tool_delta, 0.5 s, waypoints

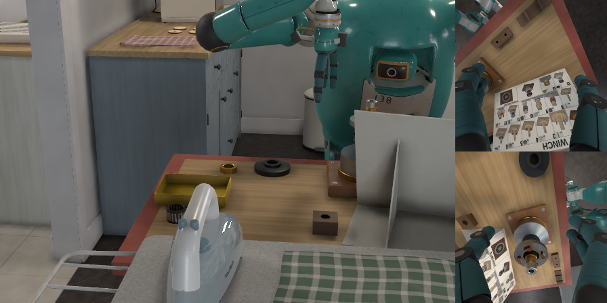R 223 382 1426, 0 100 0, 32 0 95, 108, tips 0 -64 145, 12 62 147, -12 62 147. L 629 307 1324, 0 100 0, 70 0 -72, 126, tips 0 75 145, 12 -74 147, -12 -74 147. Camera 610, 0 35 94, 100 0 0

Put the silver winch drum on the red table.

R406493485500500500501t500501500i500500500m500500500 L500500500500500500500
